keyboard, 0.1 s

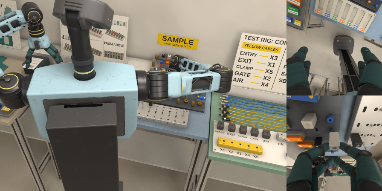R 103 904 1098, -48 87 12, -23 1 -97, 16, tips 18 -16 130, 19 16 131, -19 5 127, -19 -6 127. L -400 651 942, 0 100 0, 99 0 11, 112, tips 19 66 131, 19 -66 131, -19 -66 131, -19 66 131. Base. Camera 992, 3 66 75, 100 -4 0

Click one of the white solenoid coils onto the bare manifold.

R> s14 x15
